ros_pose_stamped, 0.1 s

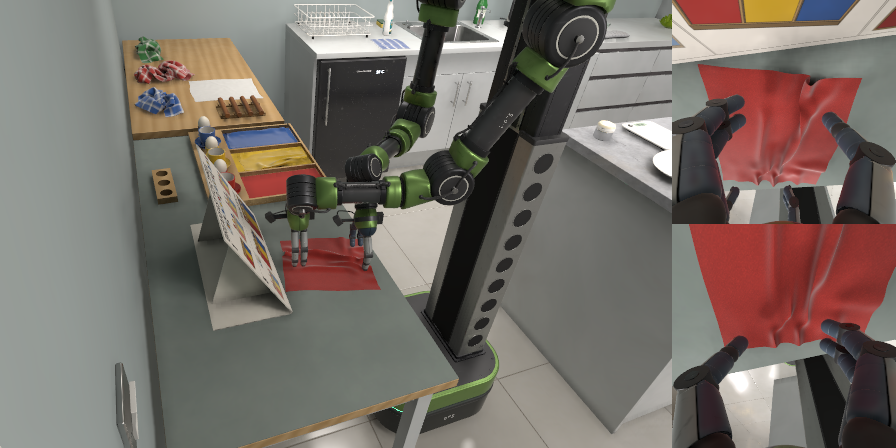R 382 85 850, -1 -1 -100, -16 -99 1, 81, tips 0 -50 145, 12 48 147, -12 48 146. L 544 22 850, -1 1 -100, -21 -98 -1, 87, tips 0 53 146, 12 -51 147, -12 -51 147. Base. Camera 867 968 1685, -33 -73 -60, -93 36 8
right_pose: {position: {x: 0.3823, y: 0.0849, z: 0.8497}, orientation: {x: 0.997, y: -0.081, z: -0.004, w: 0.004}}
right_gripper: {position: 0.0809}
right_thumb: {thumb_x: 0.0000, thumb_y: -0.0497, thumb_z: 0.1455}
right_index: {index_x: 0.0115, index_y: 0.0484, index_z: 0.1467}
right_middle: {middle_x: -0.0115, middle_y: 0.0482, middle_z: 0.1465}
left_pose: {position: {x: 0.5444, y: 0.0223, z: 0.8502}, orientation: {x: -0.994, y: 0.107, z: 0.005, w: 0.006}}
left_gripper: {position: 0.0868}
left_thumb: {thumb_x: 0.0000, thumb_y: 0.0527, thumb_z: 0.1456}
left_index: {index_x: 0.0115, index_y: -0.0512, index_z: 0.1469}
left_middle: {middle_x: -0.0115, middle_y: -0.0511, middle_z: 0.1468}
base: {forward: 0.0000, left: 0.0000, turn_left: 0.000}

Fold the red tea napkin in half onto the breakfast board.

right_pose: {position: {x: 0.3824, y: 0.0843, z: 0.8483}, orientation: {x: 0.997, y: -0.081, z: -0.004, w: 0.004}}
right_gripper: {position: 0.0839}
right_thumb: {thumb_x: 0.0000, thumb_y: -0.0517, thumb_z: 0.1455}
right_index: {index_x: 0.0115, index_y: 0.0505, index_z: 0.1467}
right_middle: {middle_x: -0.0115, middle_y: 0.0503, middle_z: 0.1464}
left_pose: {position: {x: 0.5452, y: 0.0224, z: 0.8483}, orientation: {x: -0.995, y: 0.103, z: 0.005, w: 0.006}}
left_gripper: {position: 0.0893}
left_thumb: {thumb_x: 0.0000, thumb_y: 0.0532, thumb_z: 0.1455}
left_index: {index_x: 0.0115, index_y: -0.0534, index_z: 0.1468}
left_middle: {middle_x: -0.0115, middle_y: -0.0533, middle_z: 0.1467}
base: {forward: 0.0000, left: 0.0001, turn_left: 0.000}
